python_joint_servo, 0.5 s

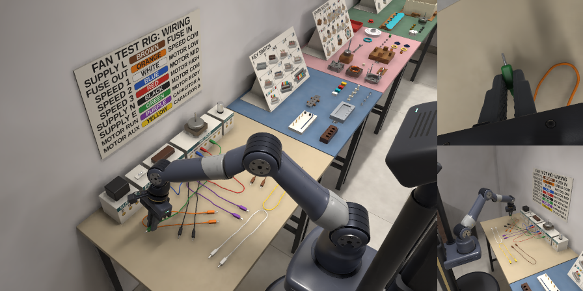R joints -24 55 56 17 60 -65, 603 309 879, 5 30 -95, 99 -15 0, 11. Torso joints 448. Base. Camera -7 726 1906, 45 -58 -68, -79 -61 0
arm.servo_j([-0.424, 0.951, 0.980, 0.303, 1.054, -1.131])
arm.gripper.move(0.011)
torso.move(0.448)
base.move(0.000, 0.000, 0.000)

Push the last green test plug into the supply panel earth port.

arm.servo_j([-0.491, 1.006, 0.858, 0.001, 0.955, -0.008])
arm.gripper.move(0.000)
